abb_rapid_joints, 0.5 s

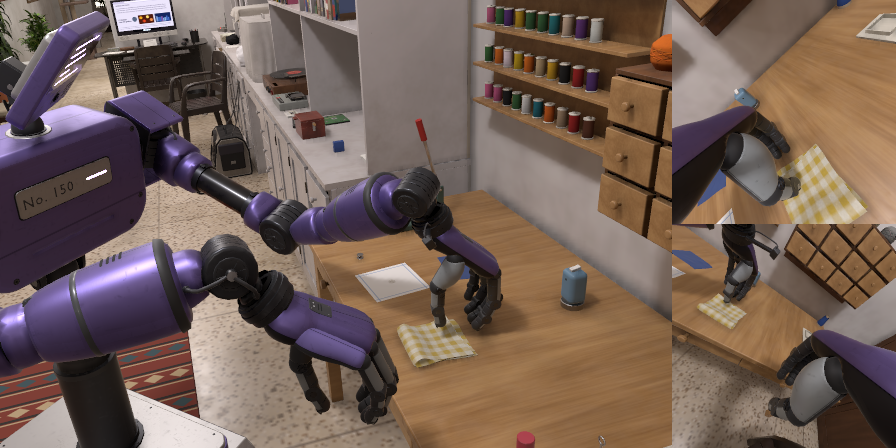R joints 98 27 -83 76 78 -61 16, 971 -125 147, 1 0 -100, 82 57 0, 46, tips 27 46 218, 37 118 220, 7 118 219, -22 119 212, -49 122 191. L joints 70 2 -14 58 -5 -101 44, 1026 319 49, -16 -12 -98, -76 -61 20, 60, tips 26 -39 217, 37 -125 219, 7 -125 219, -22 -126 213, -48 -129 191. Torso joints 315. Camera 1422 -812 860, -48 77 -42, 86 50 -9
T_ROB_R: MoveAbsJ [97.7,27.5,-82.8,76.2,78.2,-60.6,15.7], vmax, fine, tool0;
T_ROB_R: g_MoveTo 45.8;
T_ROB_R: Set_thumb [26.7,45.6,217.6];
T_ROB_R: Set_index [36.6,117.5,219.5];
T_ROB_R: Set_middle [7.0,117.8,219.2];
T_ROB_R: Set_ring [-21.8,118.5,212.4];
T_ROB_R: Set_little [-48.5,121.9,190.6];
T_ROB_L: MoveAbsJ [70.0,1.9,-14.0,57.8,-5.1,-101.0,43.9], vmax, fine, tool0;
T_ROB_L: g_MoveTo 60.1;
T_ROB_L: Set_thumb [26.3,-38.8,217.3];
T_ROB_L: Set_index [36.6,-124.9,219.1];
T_ROB_L: Set_middle [7.0,-125.3,219.1];
T_ROB_L: Set_ring [-21.6,-125.9,213.0];
T_ROB_L: Set_little [-47.9,-129.4,191.0];
Set_torso [315.2];

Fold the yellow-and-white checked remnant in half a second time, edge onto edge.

T_ROB_R: MoveAbsJ [97.7,27.4,-82.8,76.1,78.3,-60.7,15.6], vmax, fine, tool0;
T_ROB_R: g_MoveTo 46.1;
T_ROB_R: Set_thumb [26.8,45.9,217.4];
T_ROB_R: Set_ring [-21.8,118.6,212.4];
T_ROB_L: MoveAbsJ [69.7,3.8,-16.8,64.6,-9.1,-99.4,43.6], vmax, fine, tool0;
T_ROB_L: g_MoveTo 60.2;
T_ROB_L: Set_thumb [26.6,-38.0,217.6];
T_ROB_L: Set_index [36.5,-125.9,219.4];
T_ROB_L: Set_middle [7.1,-125.4,219.1];
T_ROB_L: Set_ring [-21.6,-126.1,213.0];
T_ROB_L: Set_little [-47.9,-129.4,190.9];
